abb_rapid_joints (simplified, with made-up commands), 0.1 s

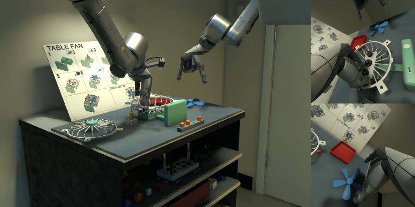R joints 81 59 -124 102 14 -32 111, 664 -261 113, 0 0 -100, 99 13 0, 74, tips 9 -10 133, 17 112 134, 6 47 80, -11 43 71. L joints 83 32 -126 90 2 -18 108, 622 3 61, 0 0 -100, -68 73 0, 13, tips 15 -29 134, 16 -70 135, 7 -47 80, -11 -44 71. Torso joints 834. Camera -245 675 346, 75 -62 -25, -64 -77 -2
T_ROB_R: MoveAbsJ [80.8,59.3,-123.8,102.5,14.4,-32.1,111.4], v10, fine, tool0;
T_ROB_R: g_MoveTo 73.5;
T_ROB_R: Set_thumb [8.8,-10.2,132.6];
T_ROB_R: Set_index [16.6,112.4,134.2];
T_ROB_R: Set_middle [6.3,46.7,79.7];
T_ROB_R: Set_ring [-10.8,43.5,71.3];
T_ROB_L: MoveAbsJ [83.1,31.8,-126.4,90.2,2.1,-18.3,108.5], v10, fine, tool0;
T_ROB_L: g_MoveTo 13.4;
T_ROB_L: Set_thumb [15.1,-29.0,133.7];
T_ROB_L: Set_index [16.2,-70.1,135.0];
T_ROB_L: Set_middle [6.8,-47.0,79.9];
T_ROB_L: Set_ring [-10.6,-43.7,70.6];
Set_torso [834.1];

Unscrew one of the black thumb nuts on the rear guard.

T_ROB_R: Set_index [16.6,112.5,134.5];
T_ROB_R: Set_middle [6.3,46.7,79.8];
T_ROB_R: Set_ring [-10.8,43.7,70.6];
T_ROB_L: MoveAbsJ [83.2,31.8,-126.6,90.4,2.5,-18.7,108.7], v10, fine, tool0;
T_ROB_L: g_MoveTo 10.9;
T_ROB_L: Set_thumb [15.0,-32.0,133.7];
T_ROB_L: Set_index [16.2,-67.1,135.0];
T_ROB_L: Set_middle [6.7,-47.2,80.3];
T_ROB_L: Set_ring [-10.6,-43.7,70.7];
